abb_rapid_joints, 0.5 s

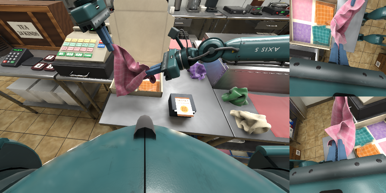R joints 110 49 -111 121 -59 21 -26, 418 -11 251, 18 84 -52, 98 -21 0, 3. L joints 136 33 -122 91 -43 76 -54, 466 125 329, 1 -27 -96, -99 14 -4, 2. Torso joints 435. Base. Head 0 52. Camera 104 0 496, 62 0 -79, 0 -100 0
T_ROB_R: MoveAbsJ [109.8,49.4,-111.4,121.3,-59.4,21.2,-26.4], vmax, fine, tool0;
T_ROB_R: g_MoveTo 2.9;
T_ROB_L: MoveAbsJ [135.8,33.4,-122.5,91.5,-42.5,75.6,-54.3], vmax, fine, tool0;
T_ROB_L: g_MoveTo 1.8;
Set_torso [434.8];
Set_base [0.0,0.0,0.0];
Set_head [0.0,52.0];

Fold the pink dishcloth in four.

T_ROB_R: MoveAbsJ [106.2,46.9,-122.3,125.7,-68.0,-5.3,-24.7], vmax, fine, tool0;
T_ROB_R: g_MoveTo 1.8;
T_ROB_L: MoveAbsJ [143.9,26.6,-124.5,96.3,-52.8,75.7,-39.7], vmax, fine, tool0;
T_ROB_L: g_MoveTo 0.0;
Set_base [-0.2,0.0,0.0];
Set_head [-0.1,51.9];
